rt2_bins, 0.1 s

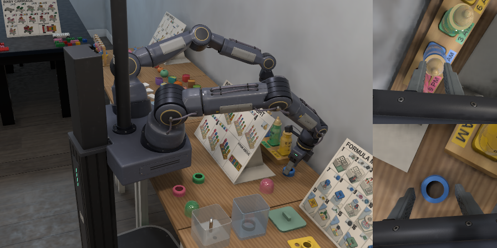R 573 -283 33, -12 27 -95, 92 38 0, 65. L 656 -8 155, 4 -15 -99, -97 -25 0, 27. Base. Camera -490 -1265 954, 44 76 -47, 87 -49 3

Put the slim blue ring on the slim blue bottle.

0 128 129 125 128 128 128 104 128 128 126 128 128 128 205 128 128 128
